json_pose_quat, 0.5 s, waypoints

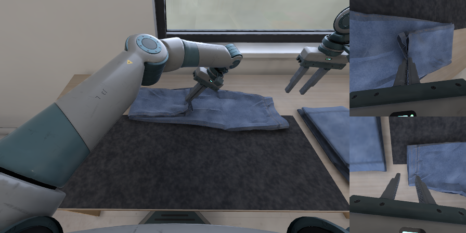R 592 -504 148, 0 0 -100, 18 98 0, 46. L 641 -70 46, 0 53 -85, 0 85 53, 5. Base. Head 0 52. Camera 131 -3 555, 62 0 -79, 0 -100 0
{"right": {"position": [0.592, -0.504, 0.148], "rotation": [0.001, -0.088, -0.996, 0.000], "gripper": 0.046}, "left": {"position": [0.641, -0.070, 0.046], "rotation": [0.001, 0.000, 0.961, 0.275], "gripper": 0.005}, "base": [0.000, 0.000, 0.000], "head": [0.002, 0.900]}

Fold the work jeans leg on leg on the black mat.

{"left": {"position": [0.634, -0.085, 0.025], "rotation": [0.000, 0.001, 0.961, 0.277], "gripper": 0.000}}
